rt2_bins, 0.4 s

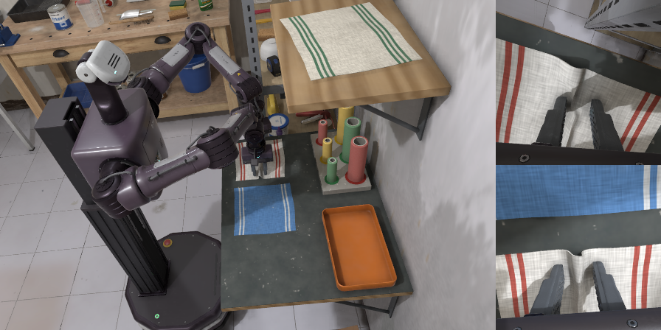R 442 112 13, 0 0 -100, -100 -1 0, 30. L 443 255 13, 0 0 -100, 97 26 0, 25. Base. Camera 509 -890 1114, -7 69 -72, 99 -2 -12

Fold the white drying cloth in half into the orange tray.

0 127 128 128 128 128 128 201 129 128 128 128 128 128 209 128 128 128
